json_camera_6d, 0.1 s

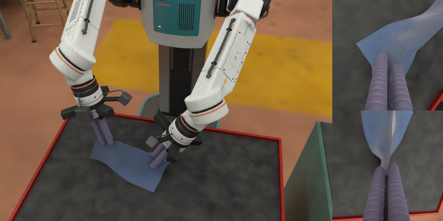R -158 80 899, 23 82 53, 68 25 -69, 9. L -31 141 914, -51 63 59, -65 -73 22, 9. Camera 1766, 0 -69 -72
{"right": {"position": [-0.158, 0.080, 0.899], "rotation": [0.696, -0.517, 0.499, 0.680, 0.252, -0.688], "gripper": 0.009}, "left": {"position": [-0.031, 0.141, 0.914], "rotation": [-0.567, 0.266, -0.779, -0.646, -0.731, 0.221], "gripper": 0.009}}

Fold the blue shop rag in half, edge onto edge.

{"right": {"position": [-0.158, 0.077, 0.895], "rotation": [0.696, -0.518, 0.498, 0.680, 0.252, -0.688], "gripper": 0.000}, "left": {"position": [-0.028, 0.125, 0.895], "rotation": [-0.606, 0.286, -0.743, -0.679, -0.673, 0.294], "gripper": 0.004}}
